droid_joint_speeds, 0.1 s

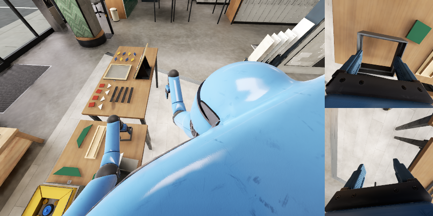R joints 35 24 83 0 -107 -19, 486 -501 211, -1 0 -100, 28 96 0, 74. L joints -28 25 59 0 -84 -12, 524 -16 90, 0 0 -100, 64 77 0, 84. Torso joints 845. Base. Camera 83 -46 941, 41 -36 -84, -66 -75 0

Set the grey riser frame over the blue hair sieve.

[0.00, -0.01, 0.01, 0.00, -0.01, 0.00, 0.21, 0.23, -0.25, 0.49, 0.00, -0.23, 0.03, 0.07, 0.000, 0.000, 0.000, 0.00]
